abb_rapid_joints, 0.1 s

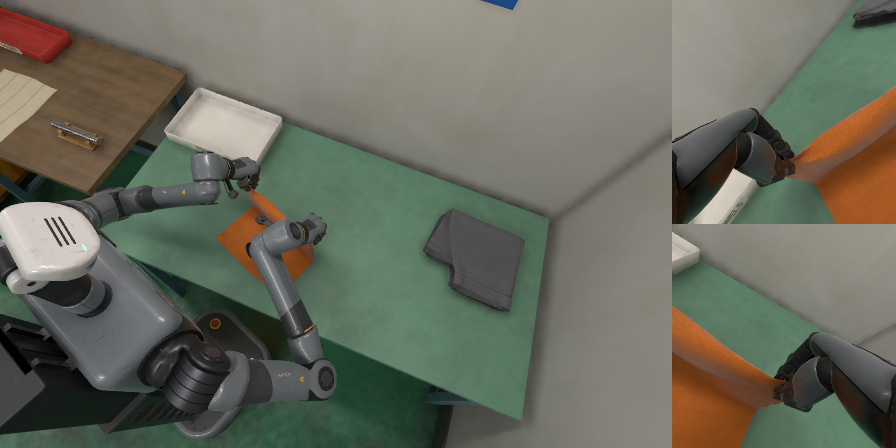R joints 27 41 -41 131 19 -97 61, 508 -106 165, 0 0 -100, 100 -2 0, 1, tips 16 34 124, 24 51 125, 6 53 125, -13 47 121. L joints 19 35 -30 130 16 -96 48, 514 144 163, 0 1 -100, -100 1 0, 1, tips 17 -35 124, 24 -52 125, 6 -55 125, -13 -48 121. Torso joints 661. Base. Camera 178 -403 1162, 38 24 -90, 65 -75 8
T_ROB_R: MoveAbsJ [27.3,40.5,-40.9,130.6,19.1,-96.7,61.4], vmax, fine, tool0;
T_ROB_R: g_MoveTo 1.3;
T_ROB_R: Set_thumb [15.8,34.1,123.7];
T_ROB_R: Set_index [23.8,50.8,124.6];
T_ROB_R: Set_middle [5.6,53.0,124.7];
T_ROB_R: Set_ring [-12.6,47.3,120.8];
T_ROB_L: MoveAbsJ [19.0,35.3,-30.5,130.1,16.2,-96.1,47.6], vmax, fine, tool0;
T_ROB_L: g_MoveTo 1.4;
T_ROB_L: Set_thumb [16.9,-35.1,123.8];
T_ROB_L: Set_index [23.9,-51.6,125.2];
T_ROB_L: Set_middle [5.6,-54.5,125.1];
T_ROB_L: Set_ring [-12.7,-47.9,120.5];
Set_torso [661.0];
Set_base [0.0,0.0,0.0];

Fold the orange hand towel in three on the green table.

T_ROB_R: MoveAbsJ [27.4,40.5,-40.6,131.4,19.4,-97.6,61.4], vmax, fine, tool0;
T_ROB_R: g_MoveTo 0.0;
T_ROB_R: Set_thumb [19.9,64.7,110.7];
T_ROB_R: Set_index [22.9,34.2,116.8];
T_ROB_R: Set_middle [5.6,43.7,120.3];
T_ROB_R: Set_ring [-12.8,47.2,120.8];
T_ROB_L: MoveAbsJ [19.1,35.3,-30.4,130.9,16.3,-96.9,47.7], vmax, fine, tool0;
T_ROB_L: g_MoveTo 0.0;
T_ROB_L: Set_thumb [20.8,-65.6,110.4];
T_ROB_L: Set_index [21.9,-32.7,116.3];
T_ROB_L: Set_middle [5.6,-45.1,120.1];
T_ROB_L: Set_ring [-12.2,-47.9,120.5];
Set_base [0.2,0.0,0.0];
